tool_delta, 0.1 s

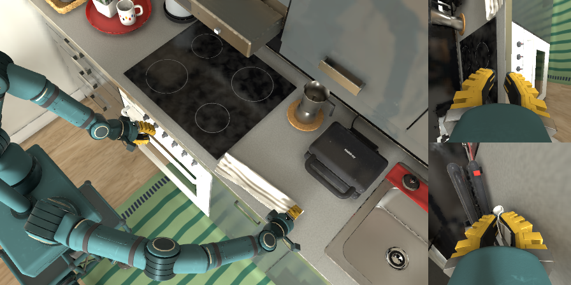R 329 1291 377, 68 38 63, -27 92 -27, 0. L -194 1198 629, 74 64 20, -57 75 -34, 19. Camera 2226, 3 89 45, 100 -3 0

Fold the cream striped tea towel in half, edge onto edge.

R500500500500500500501 L500500500500500500498
